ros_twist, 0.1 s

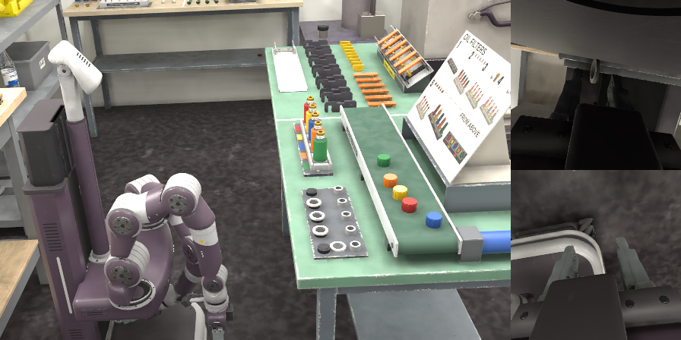R 296 -219 430, -1 1 -100, 0 -100 -1, 52. L -39 74 280, -90 0 -43, 1 -100 0, 36. Base. Camera 397 -1517 1683, 2 88 -47, 100 -4 -4

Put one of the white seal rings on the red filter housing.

right_twist: {linear: {x: 0.000, y: 0.000, z: 0.000}, angular: {x: 0.00, y: 0.00, z: 0.00}}
right_gripper: {position: 0.052}
left_twist: {linear: {x: -0.058, y: 0.005, z: -0.023}, angular: {x: 0.00, y: 0.00, z: 0.00}}
left_gripper: {position: 0.036}
cmd_vel: {linear: {x: 0.000, y: 0.000}, angular: {z: 0.00}}
